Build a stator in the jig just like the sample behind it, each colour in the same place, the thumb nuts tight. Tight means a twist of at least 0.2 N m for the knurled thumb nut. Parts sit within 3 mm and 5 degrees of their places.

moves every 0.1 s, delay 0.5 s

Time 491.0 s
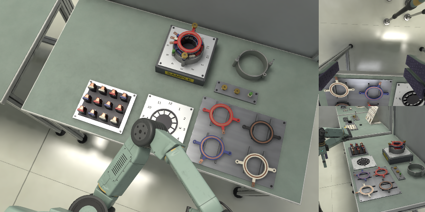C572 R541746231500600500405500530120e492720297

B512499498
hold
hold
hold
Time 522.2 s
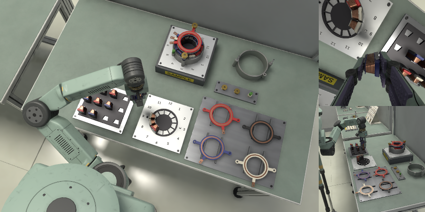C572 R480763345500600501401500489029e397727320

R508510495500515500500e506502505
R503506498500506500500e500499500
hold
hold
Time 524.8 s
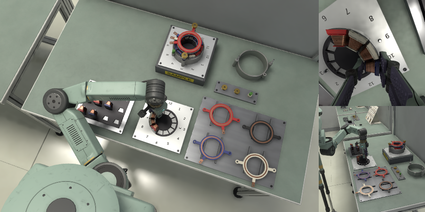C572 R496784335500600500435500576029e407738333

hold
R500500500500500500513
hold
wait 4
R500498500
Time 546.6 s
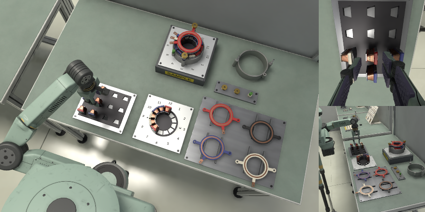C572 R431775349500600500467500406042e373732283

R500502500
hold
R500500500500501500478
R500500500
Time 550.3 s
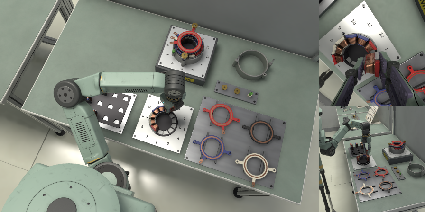C572 R514766334500600500580500560029e424720334

R499508500
R499517500
R498523499
R497523499500500499500
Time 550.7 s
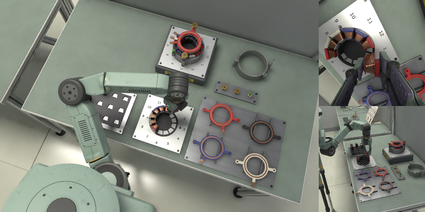C572 R515768334500600500576500565029e427723336

R497520499
R497516500
R499512500
R500510500
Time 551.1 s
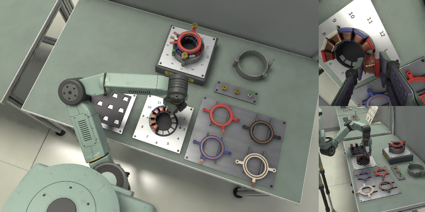C572 R515773334499600500576501565029e426724337

R500509500
R500508500
R500504500
hold
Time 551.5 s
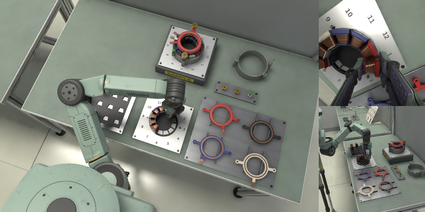C572 R514781334500600500576500565029e424728337

hold
R500501500500500500513
hold
hold
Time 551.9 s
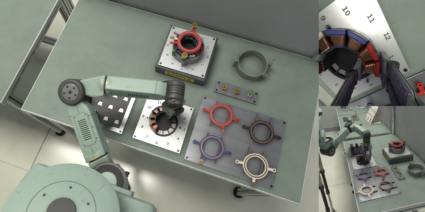C572 R514785334500600500576500565029e424729338

hold
hold
hold
R500494500
R500483500e501495499
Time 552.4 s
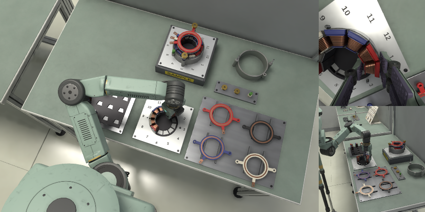C572 R514785334500600500576500565035e424729338

R496468501500503500500e499491496
R490453503500509500500e496488493
R477456508500521500500e486499493
R462474514500537500500e473517494
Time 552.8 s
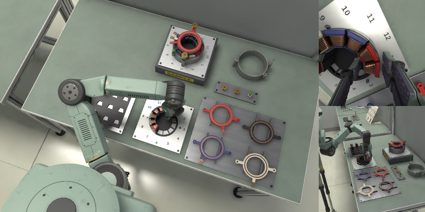C572 R514785334500600500576500565042e424729338

R451493519500548501500e461519487
R447499520500551501500e456512479
R448500519500550501500e459509476
R449500518500550501500e461511475
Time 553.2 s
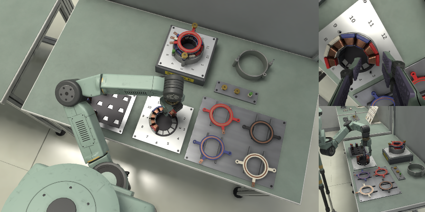C572 R511770335501600500582499558042e423726336

R448501519500551501500e465508473
R449500519500549501500e467506472
R448500519501550501500e470510473
R449501518500549500500e474510474
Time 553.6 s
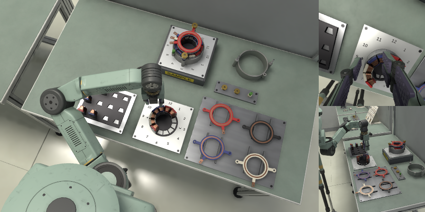C572 R492766342501600500600499496042e408732331

R451501518500548500500e477507474
R451500518500548501500e479502473
R453500517501547501500e483495473
R456505516501543501500e485490471
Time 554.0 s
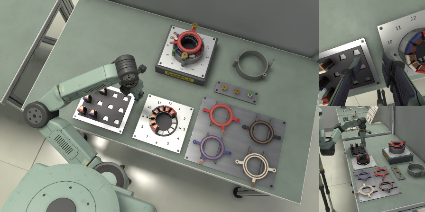C572 R470766350500600500573500432042e393735320

R462511514500537501500e489487474
R475516510500525501500e493486479
R488517505500513500500e496486484
R497512501501504500500e499491491
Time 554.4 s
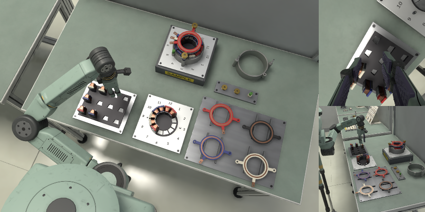C572 R450766357500600500513500401042e383739309

R500505500501501500500e500496496
hold
hold
R500507500
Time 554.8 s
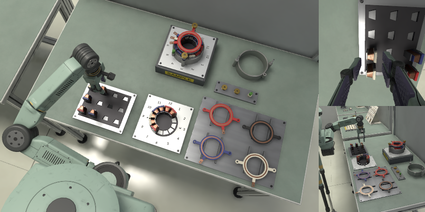C572 R436771362500600500469500405042e378734299

R500515500
R500523500
R500525500
R500521500
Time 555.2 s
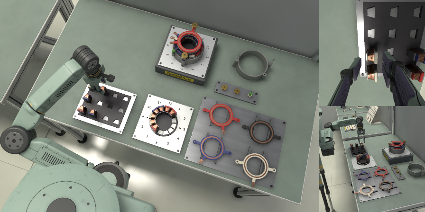C572 R436773363500600500467500406042e378732296

R500514500
R500507500
hold
hold
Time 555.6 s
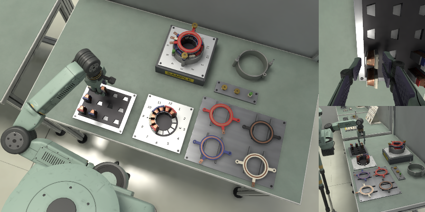C572 R436780363500600500467500406042e377735296

R500500500500500500478
hold
hold
hold
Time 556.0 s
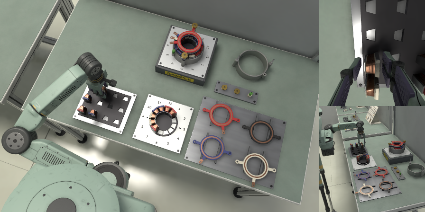C572 R436785363500600500467500406042e376738296

hold
hold
hold
hold
hold
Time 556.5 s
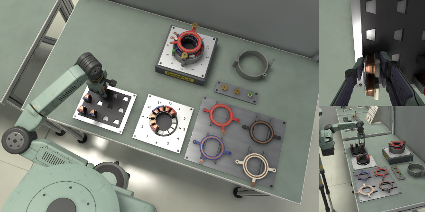C572 R436785363500600500467500406030e376738296

hold
R500490500
R500478500
R500459500
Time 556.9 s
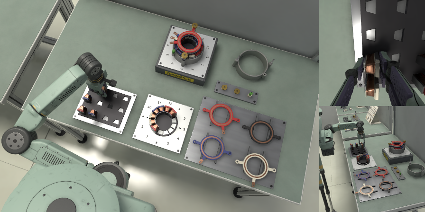C572 R436785363500600500467500406029e376738296

R504448498500497500500
R521453491500485500500
R539465484500472500500e517471509
R553483478499462500500e518478515
R559495475499457500500e519488522
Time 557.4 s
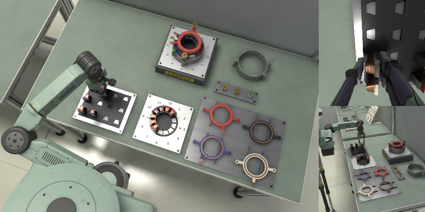C572 R436781363500600500467500406029e377736296

R560502475500456500500e520495527
R562503474500454499500e525490527
R562503474500454499500e529491531
R561502474500455499500e533500538
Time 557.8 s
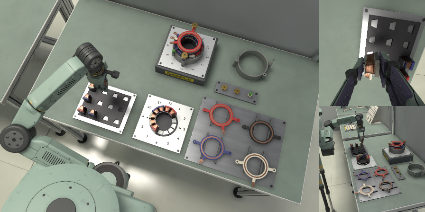C572 R444763359500600501486501401029e382725298

R562503474500454499500e539506543
R561503474500454499500e544502539
R560502474500455499500e549502537
R558502476500458499500e551500532
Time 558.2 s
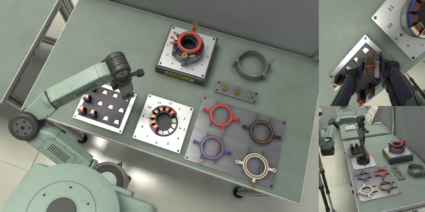C572 R469762349499600500548501412029e391719308

R550503480500464499500e547504527
R539505484500470499500e539507521
R525509489500481499500e524508514
R512510495500490499500
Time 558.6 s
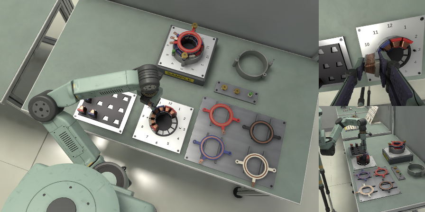C572 R494763338499600500591501458029e407719323

R504507498
R501502500
hold
hold
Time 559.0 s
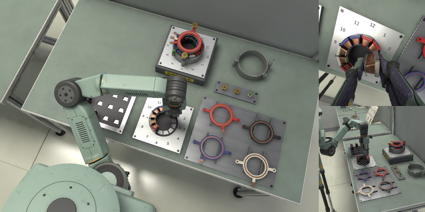C572 R515765329499600500600501510029e426720335

R499508500
R499517500
R498523501
R497524501
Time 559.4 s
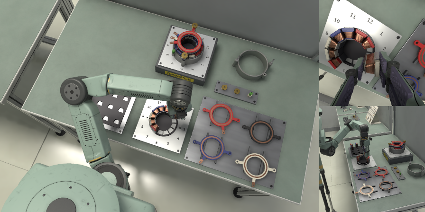C572 R518768328500600500598500518029e429721336

R497520501
R498515501
R499512501
R499511500
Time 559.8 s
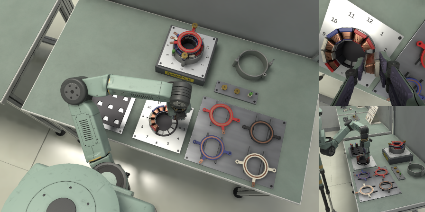C572 R518773328500600500598500518029e429722337

R499509500
R500508500
R500505500
hold
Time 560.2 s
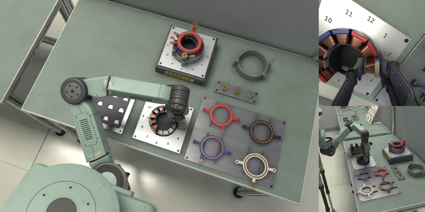C572 R517781328500600500598500518029e427726338

hold
R500499500
hold
hold
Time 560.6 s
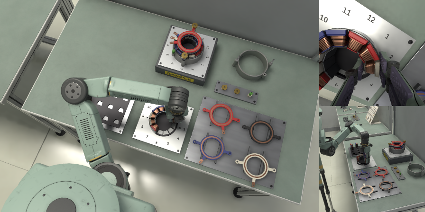C572 R517785328500600500598500518029e427727338

hold
R500500500500500500513
hold
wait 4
R500496500
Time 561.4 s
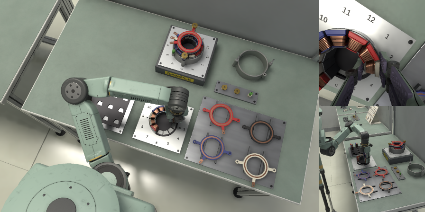C572 R517785328500600500598500518030e427727339

R500486500
R498472501500501500500
R492457504500505500500
R479454509500514500500
R458469517500527500500e466518493
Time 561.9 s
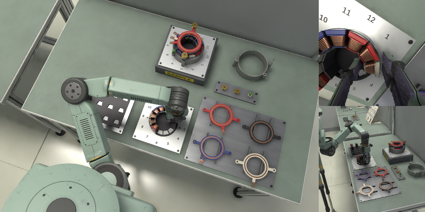C572 R517785328500600500598500518042e427727339

R441489524499537501500e452528488
R435499527499541501500e444515473
R433500527500543501500e443501460
R433500527501544501500e448499457
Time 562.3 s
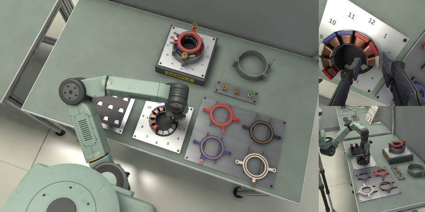C572 R515774329500600500599500516042e426723336

R433501528500544501500e455499456
R433502528500544501500e462500457
R435501527500542501500e469497458
R433500528501543501500e474496460
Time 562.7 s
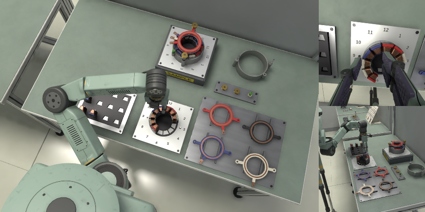C572 R495766338501600500595499470042e408730330

R435500527501542501500e480496465
R435500527501543501500e484501472
R439503525500540501500e489500478
R449509521500533501500e491504485
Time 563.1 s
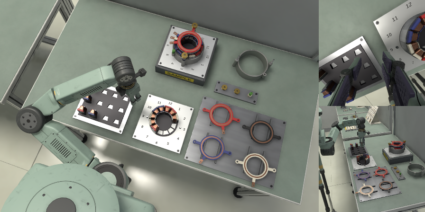C572 R467766349501600500560499420042e389730312

R463515516500524501500e493510492
R480518509501513501500e495510496
R493515504501505501500e498502496
R499508501e499498497
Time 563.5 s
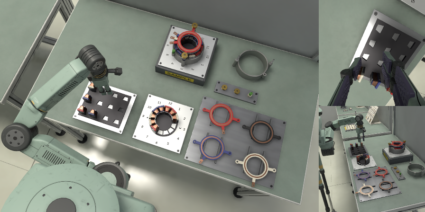C572 R440766360501600500503500400042e379730298

Re500498499
R500501500500500500500
hold
hold
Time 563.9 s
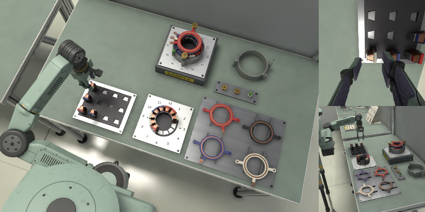C572 R424771367501600500468500405042e376733294

R500507500
R500515500
R500523500
R500525500
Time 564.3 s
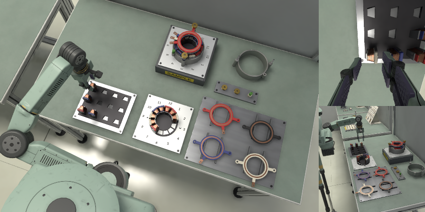C572 R424773367500600500467500406042e376732293

R501521500
R500515500
R500508500
hold
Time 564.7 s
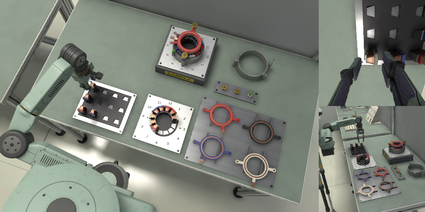C572 R424777367500600500467500406042e376734293

hold
R500499500500500500478
hold
hold
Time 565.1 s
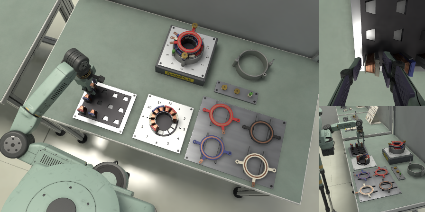C572 R424785367500600500467500406042e374738293

hold
hold
hold
hold
hold
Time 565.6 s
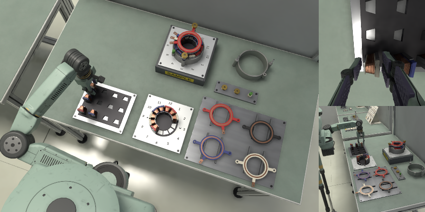C572 R424785367500600500467500406038e374738293

hold
hold
R500488500
R501474500
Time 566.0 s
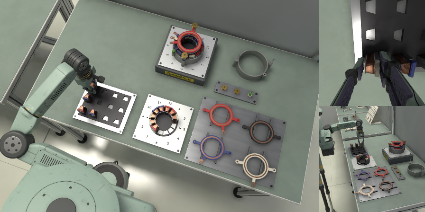C572 R424785367500600500467500406029e374738293

R503453499500499500500
R508443496500496500500
R527452486500487500500
R548474476500477500500
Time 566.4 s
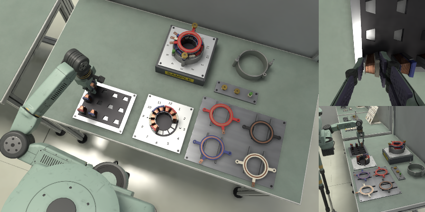C572 R424785367500600500467500406029e374738293

R562490470500470500500e513483511
R565498468499469500500e512497522
R565502468499469499500e515498526
R567503467499468499500e520492527
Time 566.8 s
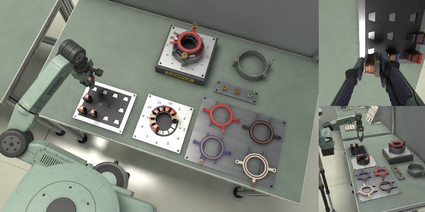C572 R426766366500600501471501404029e377730293

R566503467500468499500e525492531
R565503468500468499500e530494536
R567503467500467499500e537499543
R566502468500468499500e544499544
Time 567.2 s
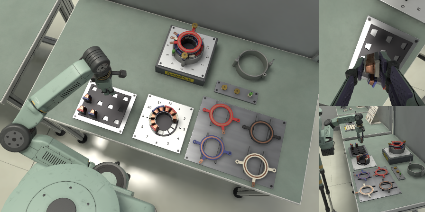C572 R451762353499600500512500401029e382723297

R567502467500468499500e552502546
R565502468500468499500e558503544
R559503471499472499500e557504537
R548505477499477499500e548502525
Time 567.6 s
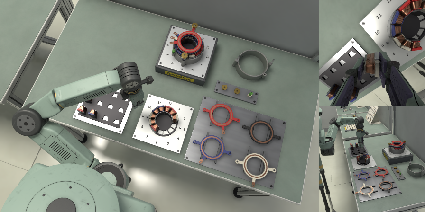C572 R478763340499600500555501416029e393719310

R531508485500484499500e533508518
R517511492500491499500e520515515
R507508498e508513509
R502503500e502506503
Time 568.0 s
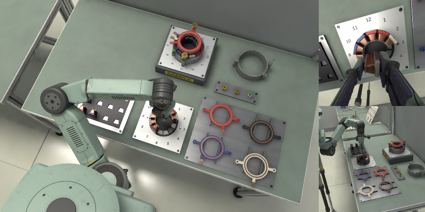C572 R505764326499600501586501449029e414719328

hold
hold
R499508500
R499518501
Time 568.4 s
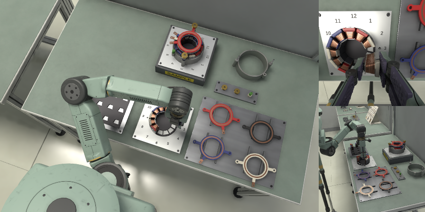C572 R517768321500600500594500467029e429722337

R499524502
R499523502
R498520501
R498516502
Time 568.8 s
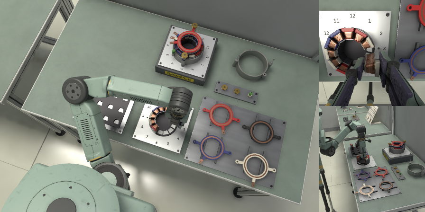C572 R517768321500600500594500467029e430723338

R499512501
R499510500
R500509500
R500508500
